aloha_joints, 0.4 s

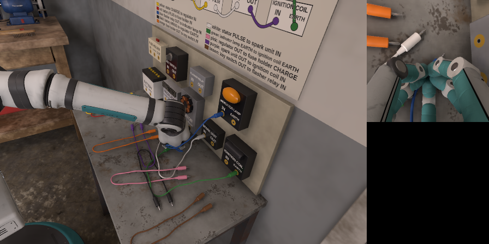R joints 37 29 79 40 69 15, 658 -262 17, 46 40 -79, 45 -87 -18, 5, tips 0 -10 144, 11 -4 145, 7 8 144, -5 10 145, -10 -4 144. Torso joints 347. Base. Camera 217 -711 553, 59 55 -59, 71 -70 5
[0.643, 0.507, 1.373, 0.691, 1.197, 0.270, 0.03, 0.000, -0.010, 0.144, 0.011, -0.004, 0.145, 0.007, 0.008, 0.144, -0.005, 0.010, 0.145, -0.010, -0.004, 0.144, 0.347, 0.000, 0.000, 0.000]

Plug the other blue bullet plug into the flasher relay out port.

[0.664, 0.501, 1.417, 0.786, 1.185, 0.216, 0.00, 0.000, -0.007, 0.143, 0.003, -0.001, 0.140, 0.001, 0.002, 0.140, -0.001, 0.002, 0.141, -0.004, -0.001, 0.140, 0.347, 0.000, 0.000, 0.000]
